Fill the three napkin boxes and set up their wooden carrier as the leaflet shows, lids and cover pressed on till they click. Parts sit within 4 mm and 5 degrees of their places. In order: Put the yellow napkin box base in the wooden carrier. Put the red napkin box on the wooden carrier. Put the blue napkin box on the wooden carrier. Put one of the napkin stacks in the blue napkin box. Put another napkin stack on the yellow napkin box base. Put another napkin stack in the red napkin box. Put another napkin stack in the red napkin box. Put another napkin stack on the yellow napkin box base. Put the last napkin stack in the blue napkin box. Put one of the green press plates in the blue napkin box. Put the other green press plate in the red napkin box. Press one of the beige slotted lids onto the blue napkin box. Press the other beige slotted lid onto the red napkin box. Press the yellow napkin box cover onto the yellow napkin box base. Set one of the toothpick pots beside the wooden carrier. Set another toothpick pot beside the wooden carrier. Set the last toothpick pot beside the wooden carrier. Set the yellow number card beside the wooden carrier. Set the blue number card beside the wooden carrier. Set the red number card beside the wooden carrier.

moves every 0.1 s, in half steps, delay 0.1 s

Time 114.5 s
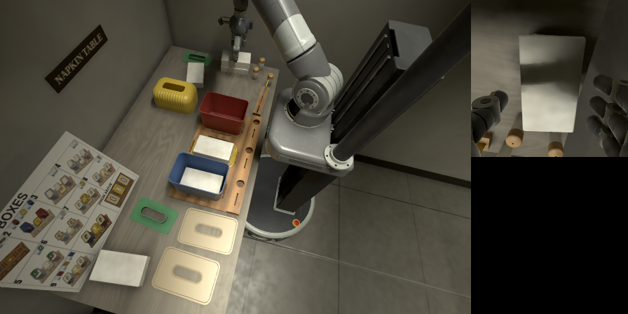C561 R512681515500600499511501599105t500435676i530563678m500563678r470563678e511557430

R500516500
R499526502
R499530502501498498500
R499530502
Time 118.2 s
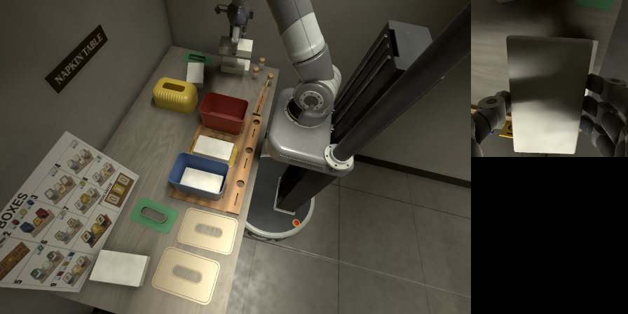C561 R509660495500600499513501599086t500442676i530550678m500551678r470551678e515540410

R485500395498504499500
R485500395498504499500
R485502395497504500500
R484502396497504500500
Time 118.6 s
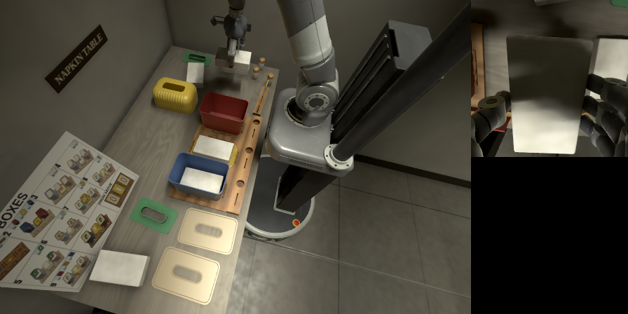C561 R505660468499600499517501599086t500442676i530550678m500551678r470551678e523529390

R484500399498504499500
R486498398498504499500
R486498398498504499500
R487500399498504499500e563476467
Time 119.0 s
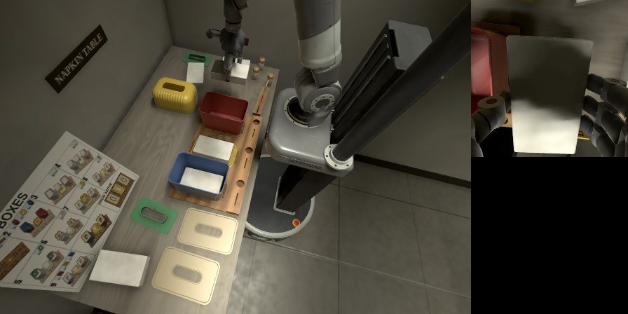C561 R502660446500600500520500598086t500442676i530550678m500551678r470550678e534522378

R487500402497504500500
R486500403497504500500
R486500403498504499500
R486500406498504499500
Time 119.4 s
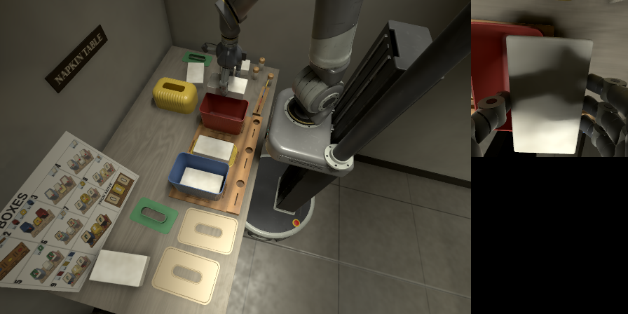C561 R499660424500600499523501597086t500442676i530550678m500551678r470550678e549518374

R490510423
R494528452499502502500
R495536475
R499534492
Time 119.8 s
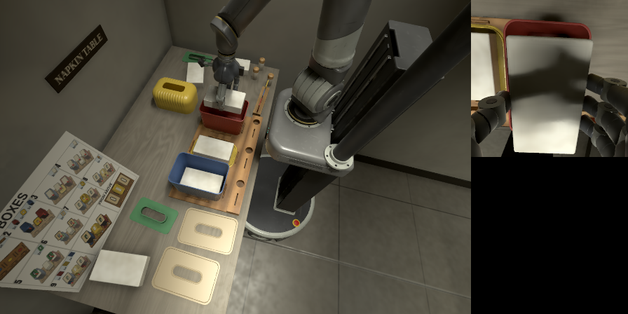C561 R498664412500600499525501597086t500442676i530550678m500551678r470550678e551517373

R502522501
R500510503
hold
hold
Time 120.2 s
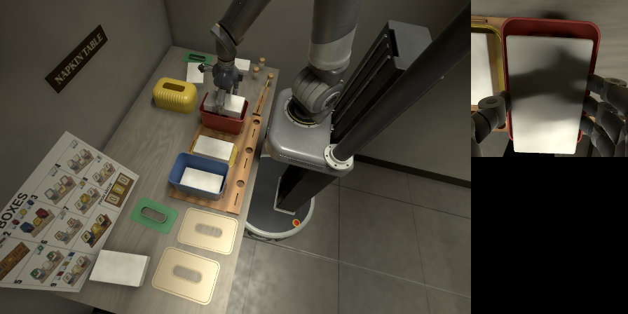C561 R498668411499600499525501597086t500442676i530550678m500551678r470550678e543519370

hold
R502500501
R502504501
R500508503
R500510503
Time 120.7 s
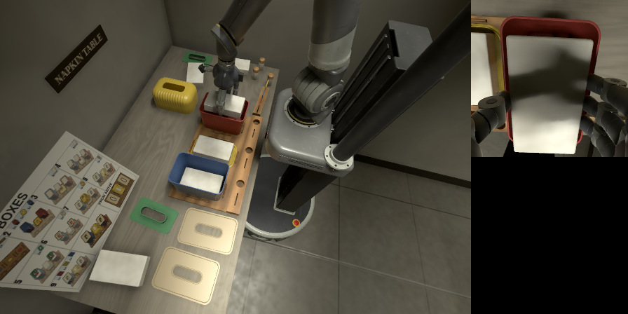C561 R498669412499600499525501597086t500442676i530550678m500551678r470550678e542520370

R499508502500502500500
R500504500
R500502500500500500500
hold
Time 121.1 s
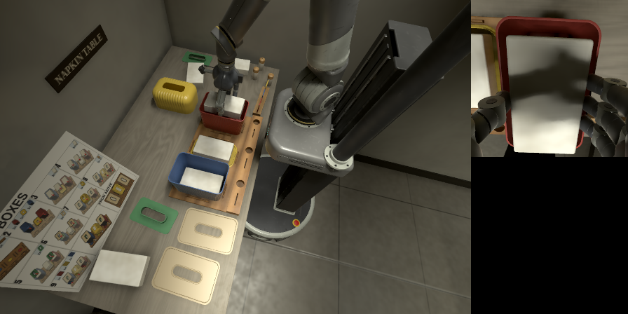C561 R498670412499600499526501597086t500442676i530550678m500551678r470550678e540520369

hold
R500500500t500509499i500495500m500496499r500495500
Rt500503500i500498500m500498500r500498500
Rt500499500i500501500m500501500r500501500
Rt500498500i500502500m500502500r500502500
Rt500497500i500503500m500503500r500503500
Rt500496500i500504500m500505500r500504500
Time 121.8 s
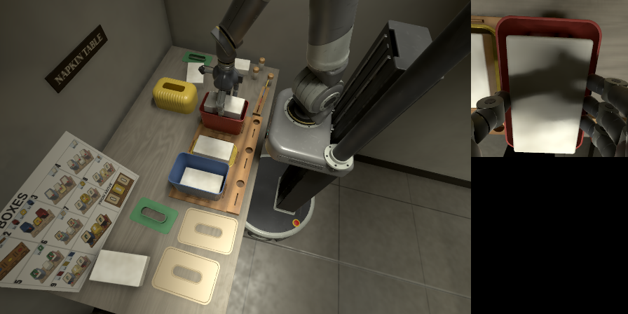C561 R498671412499600499525501597090t500439676i530552678m500552678r470553678e540520369

Rt500493500i500510500m500510500r500510500
Rt500497500
hold
hold
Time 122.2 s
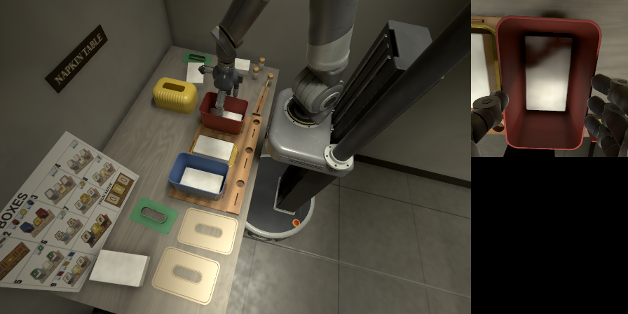C561 R498671412499600499525501597104t500435676i530562678m500562678r470562678e540520369

hold
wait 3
R500486503t500499500i500502500m500501500r500501500
R499476507
R503478527i500501500m500501500r500501500
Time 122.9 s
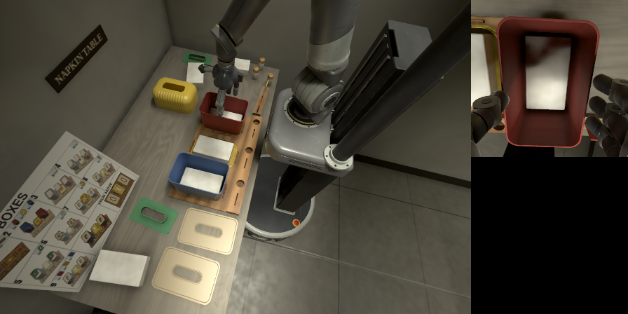C561 R498668413499600499525501597104t500435676i530563678m500563678r470563678e543519370

R508488549500498500500
R511496573
R513500588501498498500
R515504595501498498500
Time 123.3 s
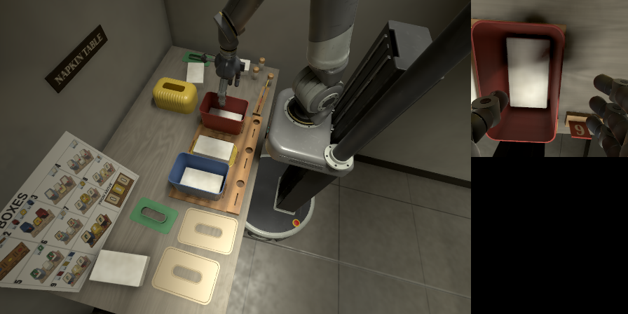C561 R500666428500600499524501597105t500435676i530563678m500563678r470563678e538521374

R514506597500496500500
R516506601
R516504604500498500500
R514504602
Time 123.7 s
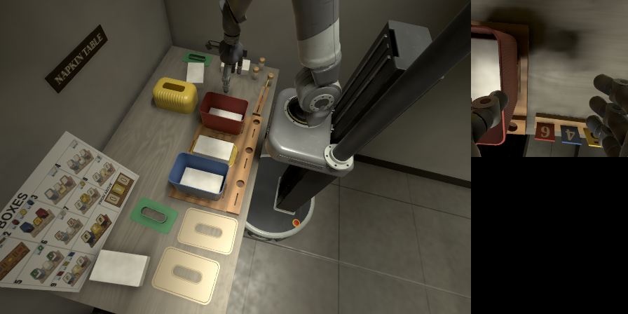C561 R503667450500600498522502598105t500435676i530563678m500563678r470563678e527526384

R514506600503498500500
R516504601503496500500
R516504601502496501500e469534560
R514504600
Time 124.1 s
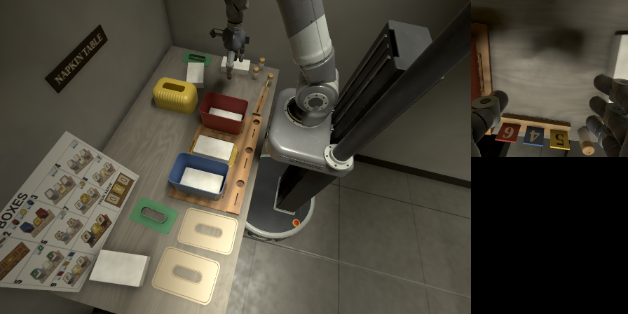C561 R507669473500600498519502598105t500435676i530563678m500563678r470563678e518533398

R514504600502498501500
R516506601
R514508600503496500500
R514514597
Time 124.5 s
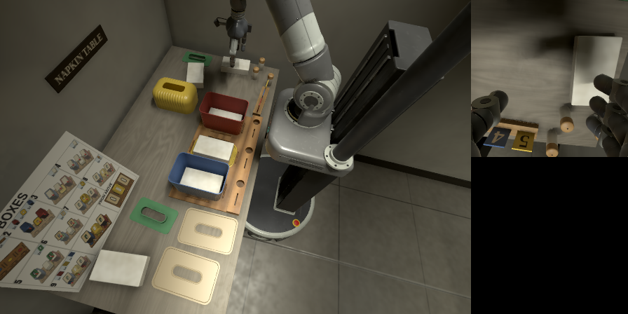C561 R510670495500600498517502599105t500435676i530563678m500563678r470563678e514542414

R514526594502498501500
R511552579502498501500
R508574558
R504582532
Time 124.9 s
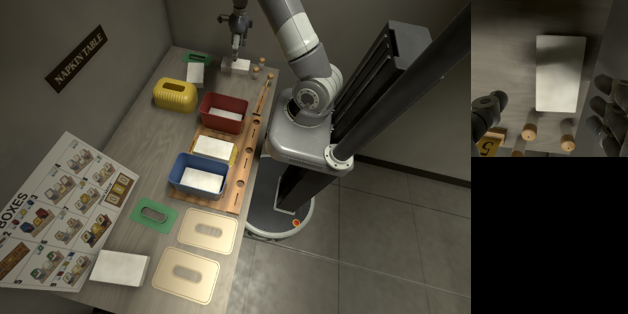C561 R512681512500600498515502599105t500435676i530563678m500563678r470563678e513555430

R501580514
R497568503
R498556499
R498540499
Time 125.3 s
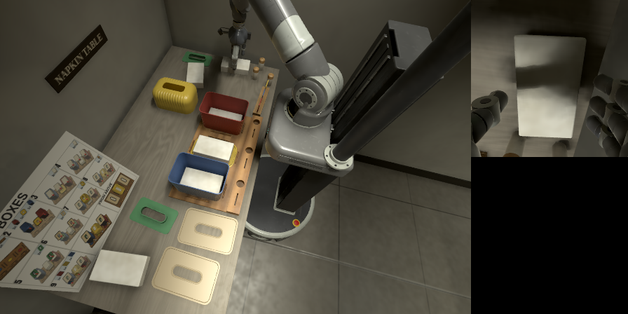C561 R512697515500600498515502599105t500435676i530563678m500563678r470563678e511564436

R501528498
R501514498
hold
hold
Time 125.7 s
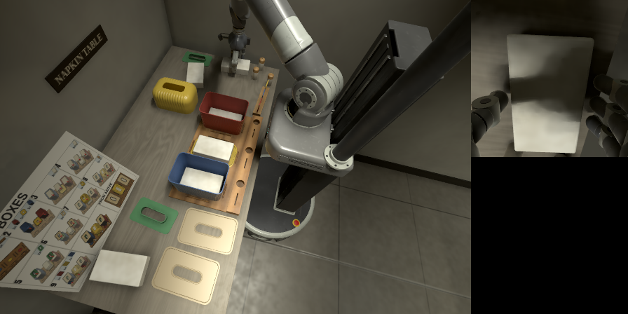C561 R512701514500600499515501599105t500435676i530563678m500563678r470563678e511566437

hold
Rt500505500i500495500m500496500r500495500
Rt500506500
Rt500505500i500495500m500496500r500495500
Ri500495500m500496500r500495500
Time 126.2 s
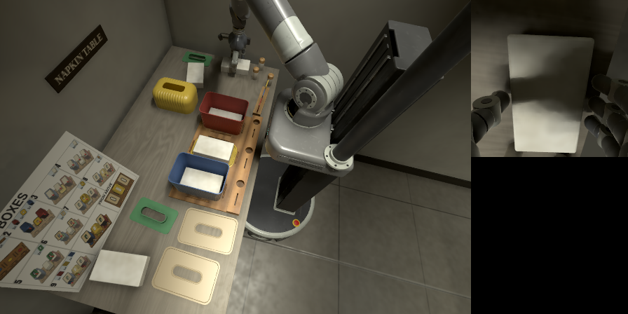C561 R512700514500600499515501599098t500439676i530559678m500560678r470559678e511566437

Ri500495500m500495500r500495500
Rt500502500i500495500m500495500r500495500
Rt500503500i500495500m500495500r500495500
Rt500504500i500495500m500495500r500495500
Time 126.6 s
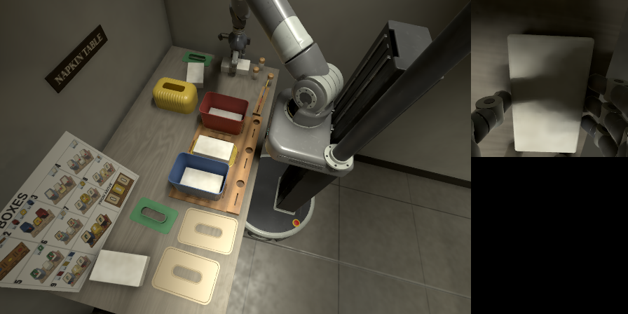C561 R512700514500600499515501599091t500440676i530554678m500555678r470553678e511566437

Rt500504500i500495500m500495500r500495500
Rt500499500i500500501m500495500r500501500
Rt500502500i500499500m500499500r500499500
Rt500507500i500497500m500499500r500497500
Rt500511500i500495500m500497500r500495500
Rt500511500i500495500m500496500r500494500
Rt500511500i500494500m500494500
Rr500494500
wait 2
R500484500
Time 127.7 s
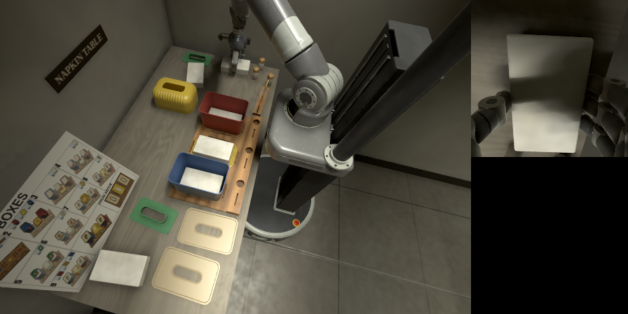C561 R512700514500600499515501599086t500442676i530551678m500551678r470551678e511566437

R498468499
R498450499e499476480
R498436499
R499418502
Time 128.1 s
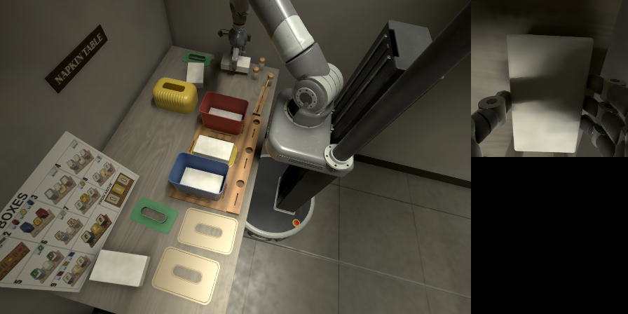C561 R512692514500600499516501599086t500442676i530551678m500551678r470551678e511560433

R501406498
R499400489
R495404475
R494420449
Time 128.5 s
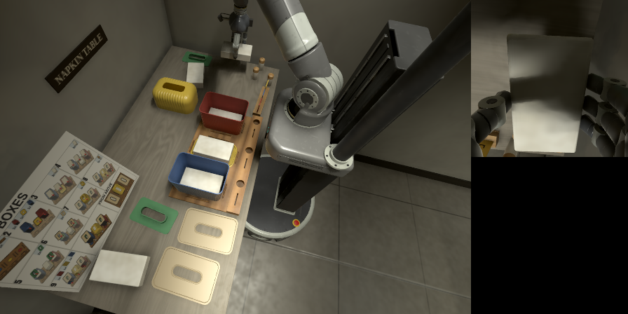C561 R512671513499600500516500599086t500442676i530551678m500551678r470551678e515548424

R490440426498502499500
R486464409
R486484400498502499500
R484496399498504499500
